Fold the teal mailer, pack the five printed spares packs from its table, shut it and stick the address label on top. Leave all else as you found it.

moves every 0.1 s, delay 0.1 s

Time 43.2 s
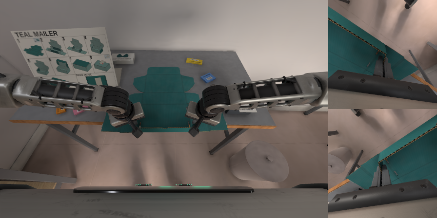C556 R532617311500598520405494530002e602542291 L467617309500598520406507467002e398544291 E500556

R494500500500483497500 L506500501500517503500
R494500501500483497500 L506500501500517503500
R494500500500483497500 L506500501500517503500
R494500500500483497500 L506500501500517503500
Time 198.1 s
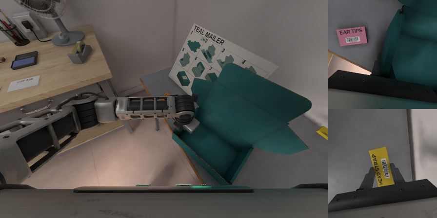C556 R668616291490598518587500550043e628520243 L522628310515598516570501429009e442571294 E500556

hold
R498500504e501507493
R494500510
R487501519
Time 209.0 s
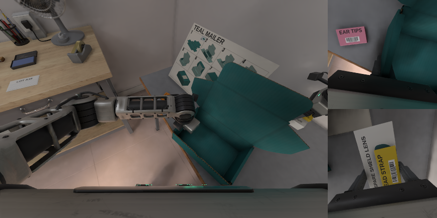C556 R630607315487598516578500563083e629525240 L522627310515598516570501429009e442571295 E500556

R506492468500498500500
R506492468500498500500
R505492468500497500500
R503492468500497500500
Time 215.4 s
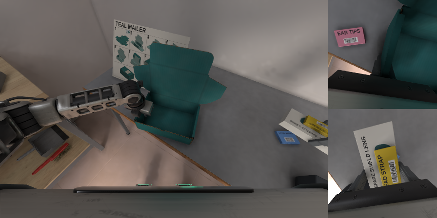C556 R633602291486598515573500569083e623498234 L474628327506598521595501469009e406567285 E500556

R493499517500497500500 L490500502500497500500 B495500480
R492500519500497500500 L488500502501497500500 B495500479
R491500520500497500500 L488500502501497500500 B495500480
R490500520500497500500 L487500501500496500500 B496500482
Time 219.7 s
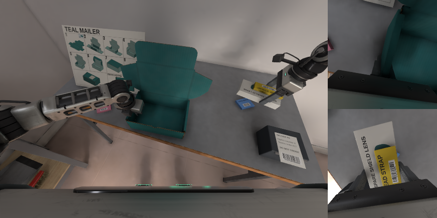C556 R606602336482598510550500586083e618510269 L464628328504598522598501479009e400565281 E500556

R489500513 B497500488
R489500512500498500500 B497500488
R490500512501497500500 L499500500 B497500488
R491499511501497500500 B497500489
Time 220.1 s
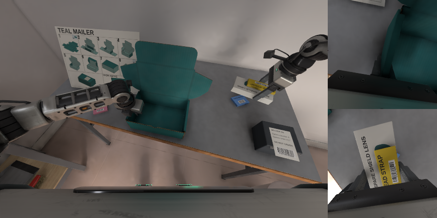C556 R602602342482598509547500588083e615510275 L464628328504598522598501479009e400565281 E500556

R491499511500498500500 L499500499 B497500490
R490500510500498500500 L499500499500499500500 B497500491
R490500509500498500500 L498500499 B498500492
R492500509500498500500 B498500492
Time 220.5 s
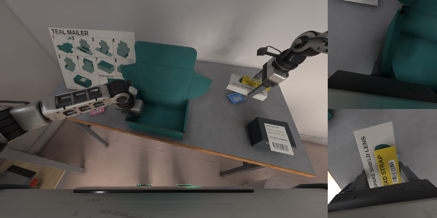C556 R597602347481598509544500590083e611511280 L463628328504598522598501479009e399565281 E500556

R492500508500498500500e491498510 L499500500 B498500493
R493500507 L499500500 B498500494
R494499506500499500500 L498499500 B499500495
R495500505500499500500e492497507 L498499499 B499500496
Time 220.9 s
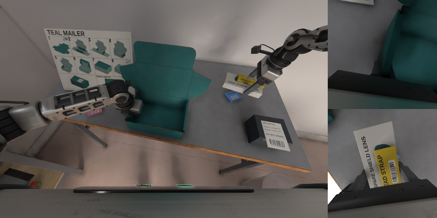C556 R594602350481598509542500591083e608510284 L463628328504598521598501480009e399565281 E500556

R496500504500499500500 L498500499500499500500 B499500497
R496499503500499500500
R497499502500499500500 L498500500
R498500502
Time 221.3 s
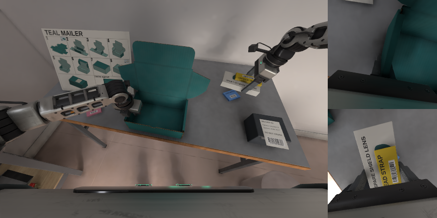C556 R592601352481598508540500592083e605509286 L462627328503598521598501480009e399565280 E500556

R498500501 L499499500
R499500500
hold
L500500500
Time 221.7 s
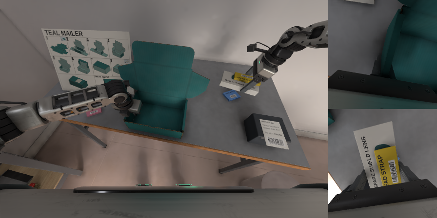C556 R591602352481598508540500592083e605509287 L462627328503598521598501480009e398565280 E500556

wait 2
L502500503500499500500
L505500506500498500500
L509500509501496499500
L511500511501495499500
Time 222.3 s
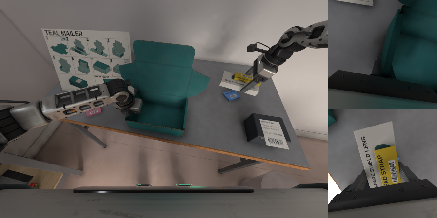C556 R591602352481598508540500592083e605509287 L463627329503598521598501482009e399565281 E500556

L512500512501495499500
L512500512501495499500
L512500512500495499500
L512500513500495499500
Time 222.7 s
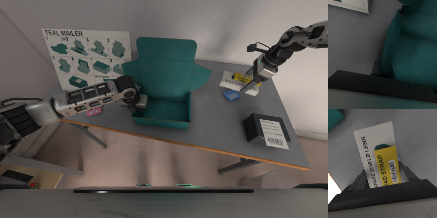C556 R591602352481598508540500592083e605509287 L468628334502597522600500490009e405567284 E500556

L512500513501495499500
L511500512501496499500
L509500510501496499500
L507500508500497500521
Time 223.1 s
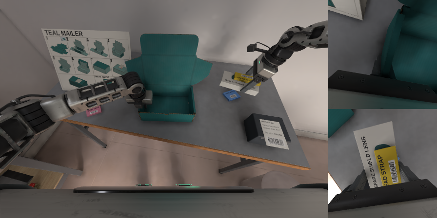C556 R591601352481598508540500592083e605509287 L473628340501597523600499497009e411568288 E500556

L504500505
hold
L500501500
hold
hold
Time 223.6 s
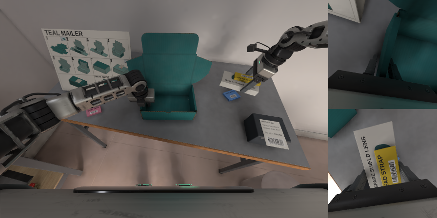C556 R591601352481598508540500592083e605509287 L474628341501597522600500499030e414568289 E500556

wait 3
L500492498
L500483497
L499472496
L499466494
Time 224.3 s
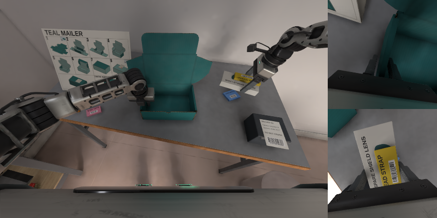C556 R591602352481598508540500592083e605509287 L474624341501597523600500499030e413567289 E500556

L499462493e492485505
L498463492500500500505
L492470492499499500500
L484479492499497500511
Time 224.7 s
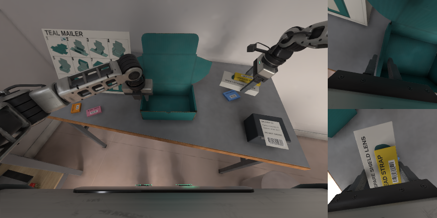C556 R591602352481598508540500592083e605510287 L474609338501597523600499499034e410562291 E500556

L474489491498495500500
L466496490498494500509
L463499490497494500500
L463499492497494500509
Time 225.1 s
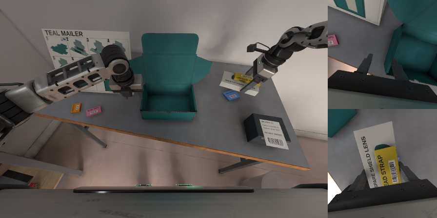C556 R591602352481598508540500592083e605510287 L463603334500598521600499505054e402559287 E500556

L463502493497493500500
L462505495498493500506
L462509498498493500500e479492481
L463513500498492500507
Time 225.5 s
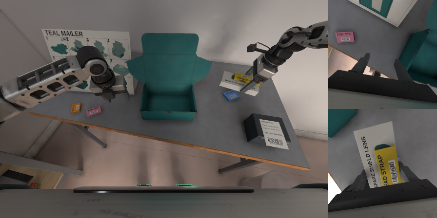C556 R591602352481598508540500592083e605510287 L447604331498599517599499515069e391557278 E500556

L463514501498491500500
L463513502498492500506
L463512502498492500500
L464512501498492499507
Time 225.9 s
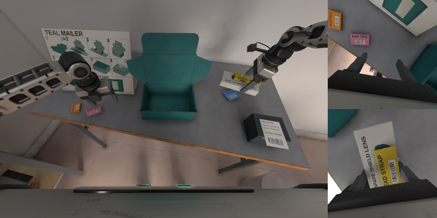C556 R591601352481598508540500592083e605509287 L431609331496599514596500527082e384554271 E500556

L464512501499492499500
L465512501499492500500
L471510501499493500500
L479507501499495500500
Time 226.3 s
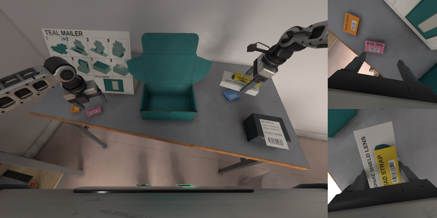C556 R591601352481598508540500592083e605509287 L416615331496599511592499538089e380552265 E500556

L489503500
L496501500500499500506
hold
L500500500
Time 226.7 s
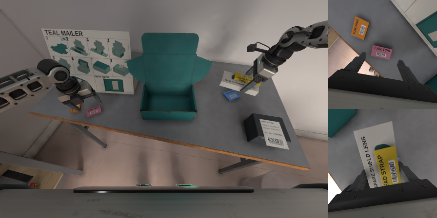C556 R591601352481598508540500592083e605509287 L410616331496599510591500542092e379552263 E500556

L500500500500500500497
hold
hold
hold
R498499493500499500500
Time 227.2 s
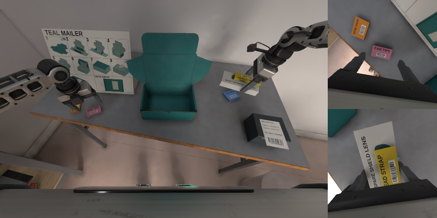C556 R591601352481598508540500592083e605509287 L410616332496599510590500543092e379552263 E500556

R497499485
R496498476500498500500
R495498470500497500500
R494499467500497500500
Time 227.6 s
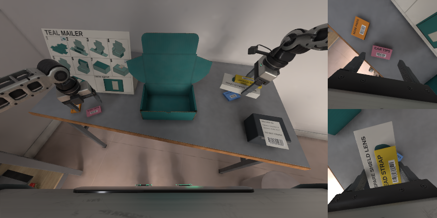C556 R590601347481598508538500592083e607506283 L410616331496599510590500543092e379552263 E500556

R494499466500497501500
R494499466499497501500
R494499466499497500500e510492479
R494498467500497500500
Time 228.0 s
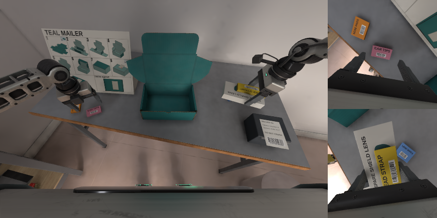C556 R588601332480598507534500594083e612501274 L410616332496599510590500543092e379552263 E500556

R494497467500497500500
R494497468499497500500
R493497468499497500500
R493497468500497500500 L500500500
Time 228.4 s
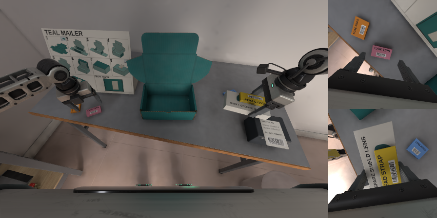C556 R585599318480598506530500595083e616497265 L410616332496599510590499543092e379552263 E500556

R494498469500497500500
R495499475
R497499482499498500500
R499499490
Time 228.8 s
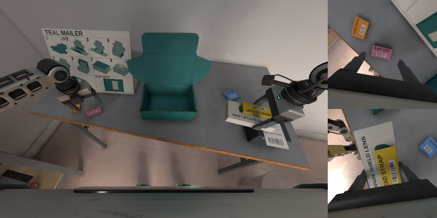C556 R583599306480598506526500596083e616493258 L410616332496599510590500543092e379552263 E500556

hold
hold
hold
Re506507495
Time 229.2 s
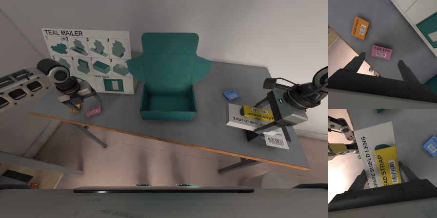C556 R582598303480598505525500597083e616492256 L410616331496599510590500543092e379552263 E500556

Re513518488
Re517525483
R500500500e517530482
Re516533482
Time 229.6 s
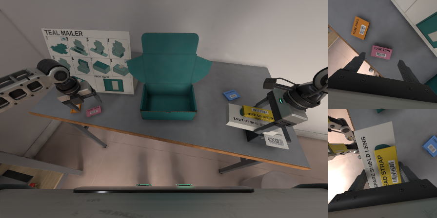C556 R582599303480598505525500597083e621498252 L410616332496599510590500543092e379552263 E500556

Re514535483
Re511536483
Re509538484 Le500498501
Re506536487
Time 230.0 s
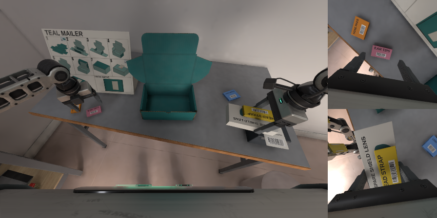C556 R582598303480598505525500597083e627513245 L410616331496599510590500543092e379551263 E500556

Re503529491 L500499500
Re501519494
R500500500e501510497 Le500498501
hold
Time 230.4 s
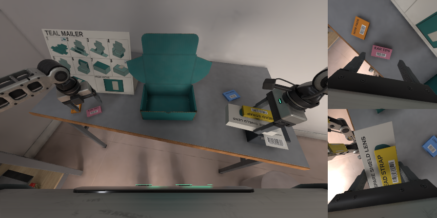C556 R582599303480598505525500597083e629526240 L410617331496599510590500543092e379552263 E500556

hold
hold
R495500505500499500500e499528500 L500503501
R490501511 L500507501e502504501
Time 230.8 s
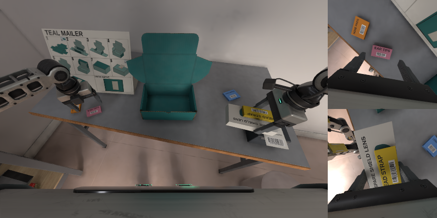C556 R582599303480598505525500597083e629526240 L410616331496599510590500543092e379551263 E500556

R484501517500497500500e488565513 L500510501
R481500521500496500500 L499512502
R477502524500496500500 L499518501
R475500526501496500500 L499516503
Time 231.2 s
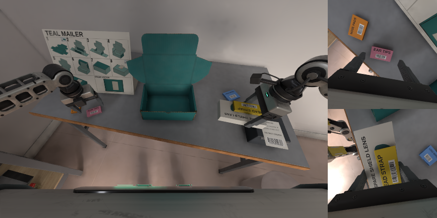C556 R575599311479598504521501598083e624551245 L410622332496599510590500543092e380553264 E500556

R475500525501496500500 L499516502
R476500524500496500500 L498515501
R476500523500496500500 L499512501
R476500523500496500500 L500508501500500500492
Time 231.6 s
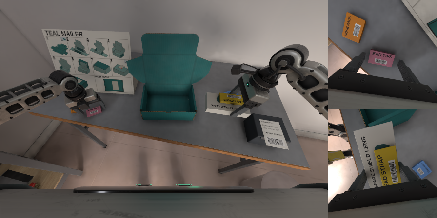C556 R565599321479598502515501599083e615563259 L409628333496599510590500543092e382556264 E500556

R477500523501497500500 L499504500
R477500524501497500500 L499502500500500500492
R477500524500496500500
R477500523500496500500 L500500500500500500492
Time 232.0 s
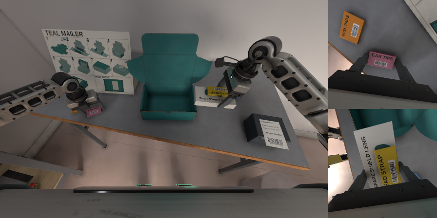C556 R555600331480598502509500600083e606567272 L409630333496599510590500543076e382557265 E500556

R476500520501497500500
R473500516501497500500 L500500500500500500495
R470500510
R468500505500499500500 L500500500
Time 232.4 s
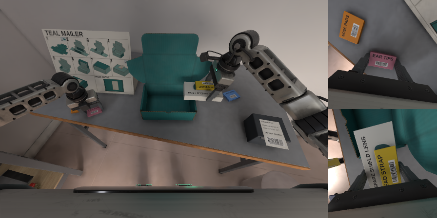C556 R544600339480598501504500600083e596568282 L409630333496599510590500543068e382557265 E500556

R467501502500499500500
R467502500
R467501501500499501500
R467500502
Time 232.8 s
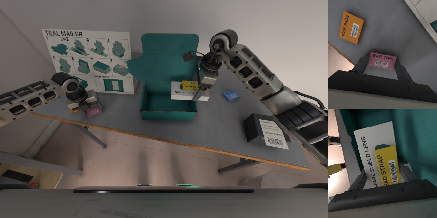C556 R530600340480598500503500600083e587569287 L409630333496599510590500543068e382557265 E500556

R467499503500499500500
R468499503
R472504502501499500500
R477509501
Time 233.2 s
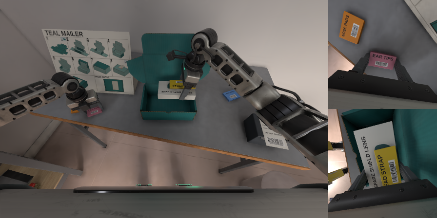C556 R516600341480598500502500600083e577569292 L409630333496599510590500543068e382557265 E500556

R487507500
hold
R500499500
hold
hold
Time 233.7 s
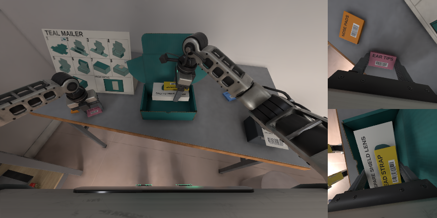C556 R511603341480598501501500600083e572570293 L409630333496599510590500543068e382557265 E500556

R500500500
R500503500
R500509500
R500516500
R501522499
